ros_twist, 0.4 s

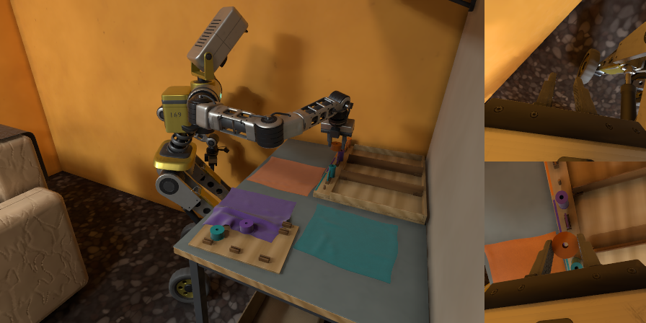R 567 -201 872, 21 37 -91, 87 -50 0, 40. L 29 288 510, -8 14 -99, 11 -98 -15, 30. Base. Camera 173 -1263 1321, 2 90 -44, 100 -3 -1

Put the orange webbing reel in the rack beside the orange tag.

right_twist: {linear: {x: 0.112, y: 0.187, z: 0.001}, angular: {x: 0.00, y: 0.00, z: 0.00}}
right_gripper: {position: 0.035}
left_twist: {linear: {x: 0.000, y: 0.000, z: 0.000}, angular: {x: 0.00, y: 0.00, z: 0.00}}
left_gripper: {position: 0.030}
cmd_vel: {linear: {x: 0.000, y: 0.000}, angular: {z: 0.000}}
